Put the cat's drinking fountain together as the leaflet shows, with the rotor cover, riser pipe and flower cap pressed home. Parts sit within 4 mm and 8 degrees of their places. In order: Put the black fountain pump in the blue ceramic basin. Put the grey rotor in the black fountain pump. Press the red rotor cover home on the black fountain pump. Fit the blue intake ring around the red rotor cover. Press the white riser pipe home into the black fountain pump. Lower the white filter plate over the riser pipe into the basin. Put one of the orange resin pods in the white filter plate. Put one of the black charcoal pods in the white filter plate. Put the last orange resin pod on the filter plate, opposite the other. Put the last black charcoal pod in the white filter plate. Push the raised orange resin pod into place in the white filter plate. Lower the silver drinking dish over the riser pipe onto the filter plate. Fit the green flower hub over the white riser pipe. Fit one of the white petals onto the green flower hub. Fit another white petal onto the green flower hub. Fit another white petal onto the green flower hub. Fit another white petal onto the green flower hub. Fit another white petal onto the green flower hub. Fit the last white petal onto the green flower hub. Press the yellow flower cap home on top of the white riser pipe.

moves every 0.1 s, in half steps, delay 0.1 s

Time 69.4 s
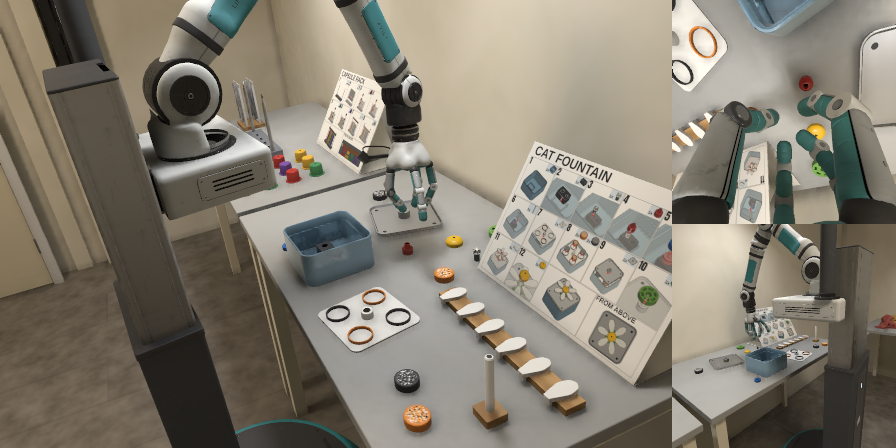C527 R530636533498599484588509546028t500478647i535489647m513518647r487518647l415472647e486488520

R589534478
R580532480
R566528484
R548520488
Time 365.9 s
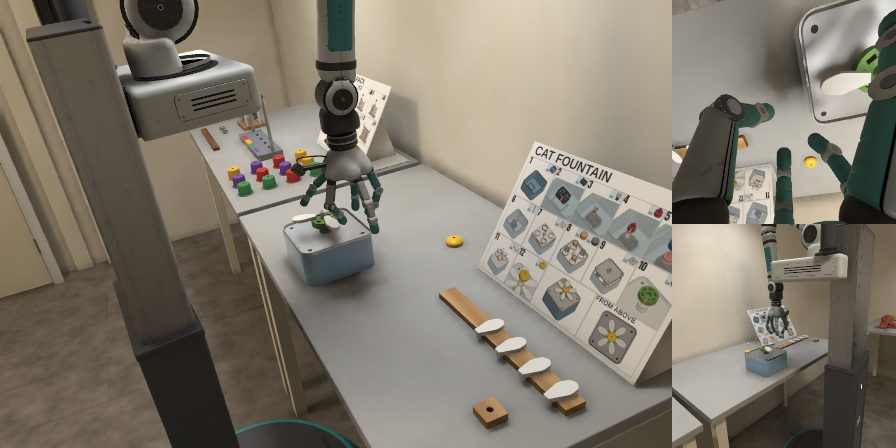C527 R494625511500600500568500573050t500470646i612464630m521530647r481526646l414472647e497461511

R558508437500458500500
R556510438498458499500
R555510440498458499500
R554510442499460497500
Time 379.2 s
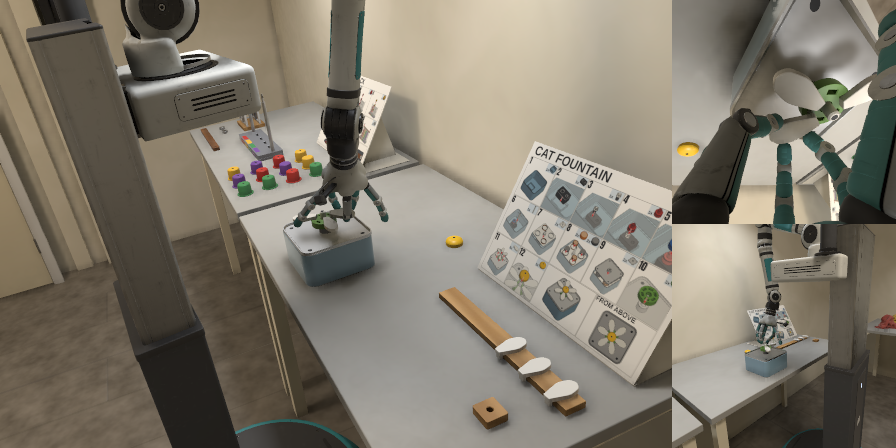C527 R487635536491594533496467594033t500485647i612464630m518526650r485522649l414472647e502475518

hold
R497498497498506499500t500505498
R497496497494512498500t500504497
R496496499490512499500t500500499
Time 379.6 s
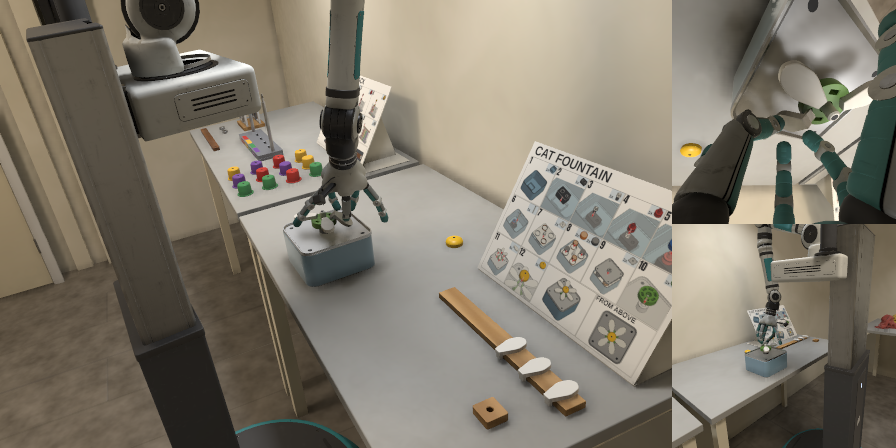C527 R487635535493595531500469595027t500489646i612464630m517524649r486519648l414472647e502474519

R496498501484508497500t500498501
R497498501482504496500t500497501
R499500502482502496500
R500500500488502498500
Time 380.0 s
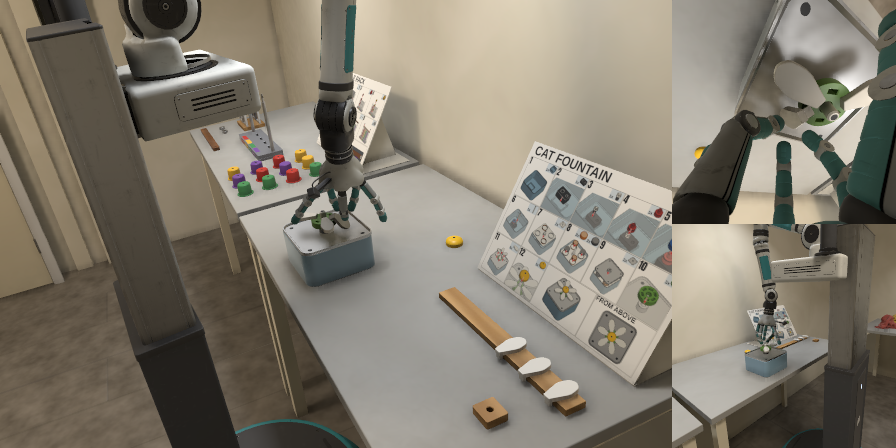C527 R487635536496598519503481598028t500486646i612464630m517524649r486519648l414472647e497472527

hold
R499498497
hold
Rt500497500m501502500r499502500l497499499
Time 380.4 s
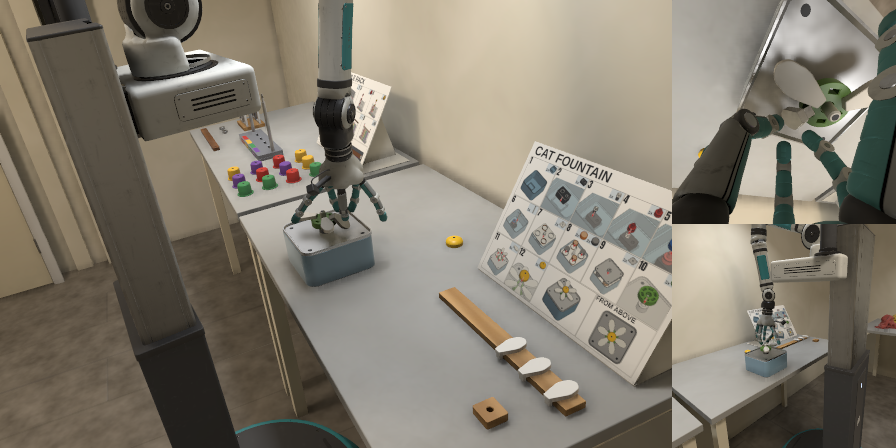C527 R487635536496598517504483598029t500486646i612464630m517524649r486519648l414472647e496472528

Rl495498498
Rl495498498
Rt500497500m500500499r499502500l496499498
Rl497499498
Rt500497499m500499499r499502499
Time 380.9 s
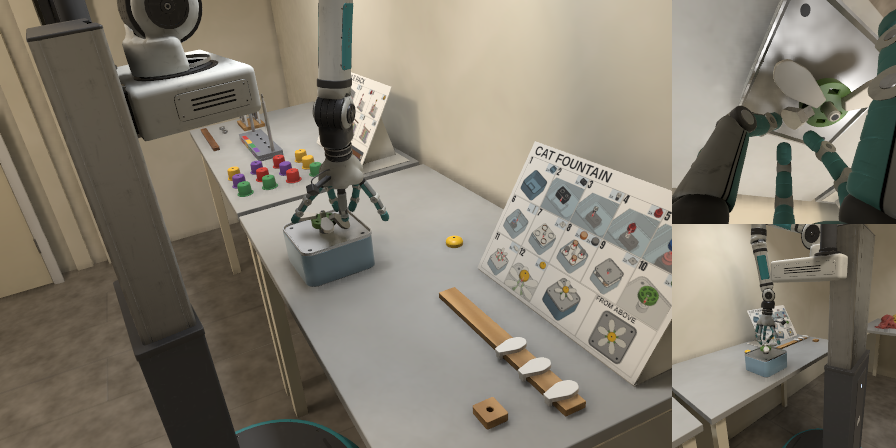C527 R487635536496598517504483598034t500482646i612464630m518525649r485521648l409470645e496472528

Rt500497499m500499499l497499498
Rt500497500r499502500l496499498
Rt500495501m499499499r498502500l496499498
Rt500495501m499499499l496499498
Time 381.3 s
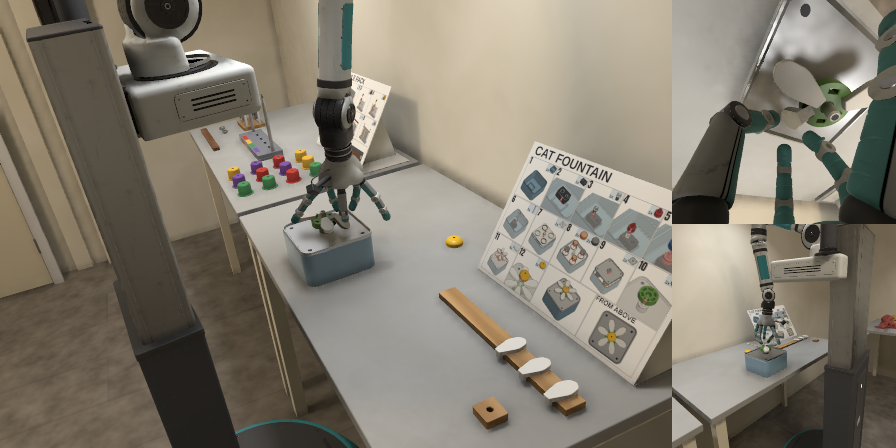C527 R487635536496598517504483598037t500478646i612464630m518524647r484523647l405469642e496472528

hold
Rr499502500
Rr499502500l498499499
Rl498499499
R503490499504498506500r499502500l498499499
